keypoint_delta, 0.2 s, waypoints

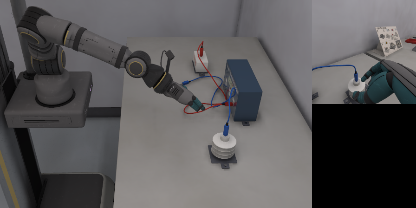R 134 623 845, 60 71 36, 52 -1 -85, 15, tips 13 20 104, 13 59 105, 6 36 62. Base. Camera 791, 1 59 80, 100 -1 0

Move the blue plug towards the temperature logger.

R481489576476522492480522484t500500500i500500500m500500500 B500501500
